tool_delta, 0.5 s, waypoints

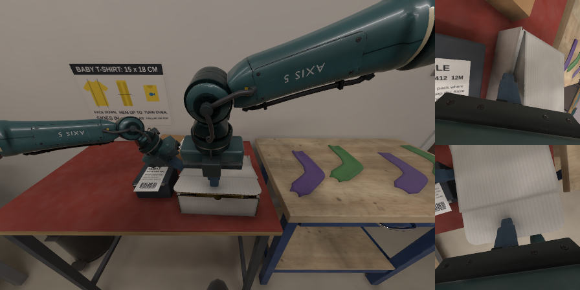R -7 251 248, 1 98 20, 100 -1 -4, 0. L -123 336 393, 54 82 19, 84 -55 -3, 0. Base. Head 0 32. Camera 430, 0 52 85, 100 0 0

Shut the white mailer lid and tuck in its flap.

R476501558500505500502 L499498503501500500500 B500500500 E501501
